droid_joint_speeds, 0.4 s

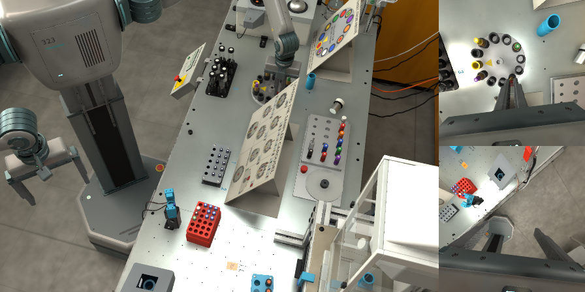R joints 110 41 -96 121 -74 88 -101, 493 -170 1304, 0 0 -100, 0 -100 0, 128. L joints 82 107 -121 108 -101 52 -38, 237 673 978, 0 0 -100, 67 74 0, 10. Torso joints 936. Base. Camera 1128 -26 2254, -50 24 -83, 44 90 0

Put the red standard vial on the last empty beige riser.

[0.00, 0.01, 0.00, 0.01, 0.00, 0.00, 0.00, 0.00, 0.00, 0.01, 0.01, 0.01, -0.01, 0.01, 0.01, 0.77, 0.000, 0.000, 0.000, 0.000]
